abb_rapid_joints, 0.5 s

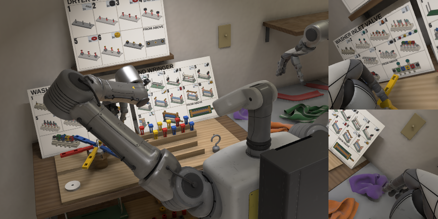R joints 154 118 -122 97 -82 85 -172, 460 -513 250, 0 0 -100, 100 0 0, 104, tips 9 -10 133, 25 112 135, 7 113 135, -11 113 131. L joints 140 67 -124 124 84 -63 99, 614 205 195, 3 -2 -100, -94 -33 -2, 4, tips 16 -37 134, 18 -64 135, 7 -49 68, -11 -46 60. Torso joints 539. Base. Camera -627 596 826, 82 -39 -42, -46 -89 -8
T_ROB_R: MoveAbsJ [154.4,117.9,-122.4,97.4,-81.8,84.5,-172.4], vmax, fine, tool0;
T_ROB_R: g_MoveTo 103.7;
T_ROB_R: Set_thumb [8.8,-9.9,133.1];
T_ROB_R: Set_index [24.9,112.3,134.9];
T_ROB_R: Set_middle [6.5,112.7,135.3];
T_ROB_R: Set_ring [-11.4,113.1,131.3];
T_ROB_L: MoveAbsJ [139.6,67.3,-123.6,124.3,84.5,-62.8,99.3], vmax, fine, tool0;
T_ROB_L: g_MoveTo 3.6;
T_ROB_L: Set_thumb [16.3,-36.6,133.7];
T_ROB_L: Set_index [17.9,-64.2,135.0];
T_ROB_L: Set_middle [7.0,-48.6,68.0];
T_ROB_L: Set_ring [-11.4,-46.4,60.0];
Set_torso [539.4];
Set_base [0.0,0.0,0.0];

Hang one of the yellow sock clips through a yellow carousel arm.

T_ROB_R: MoveAbsJ [154.4,117.9,-122.5,97.5,-81.9,84.5,-172.4], vmax, fine, tool0;
T_ROB_L: MoveAbsJ [139.3,76.7,-123.5,129.5,83.3,-78.8,112.4], vmax, fine, tool0;
T_ROB_L: g_MoveTo 0.0;
T_ROB_L: Set_thumb [20.3,-65.6,121.7];
T_ROB_L: Set_index [22.2,-36.0,121.9];
T_ROB_L: Set_middle [6.9,-48.6,68.2];
T_ROB_L: Set_ring [-11.6,-46.5,59.9];
Set_base [0.2,-0.1,0.0];
